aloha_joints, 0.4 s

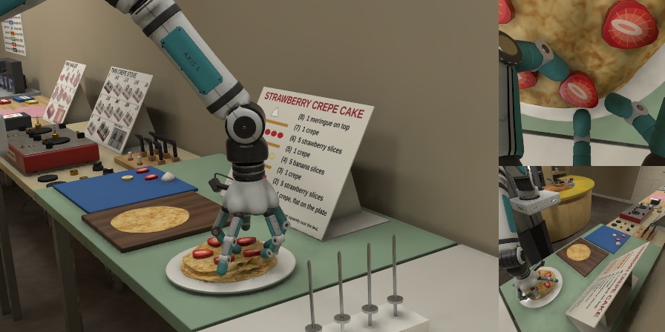R joints 44 57 87 0 36 8, 485 -404 38, 0 0 -100, 62 -78 0, 45, tips 0 -31 133, 111 -36 131, 18 24 133, -18 24 133, -111 -36 131. Torso joints 830. Base. Camera -313 -1355 544, 62 74 -26, 75 -65 -6
[0.761, 0.995, 1.526, 0.002, 0.621, 0.135, 0.28, 0.000, -0.031, 0.133, 0.111, -0.036, 0.131, 0.018, 0.024, 0.133, -0.018, 0.024, 0.133, -0.111, -0.036, 0.131, 0.830, 0.000, 0.000, 0.000]

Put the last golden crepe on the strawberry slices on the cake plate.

[0.688, 0.872, 1.694, 0.002, 0.575, 0.411, 0.31, 0.000, -0.031, 0.133, 0.112, -0.036, 0.129, 0.019, 0.025, 0.133, -0.019, 0.026, 0.132, -0.113, -0.037, 0.130, 0.830, 0.000, 0.000, 0.000]
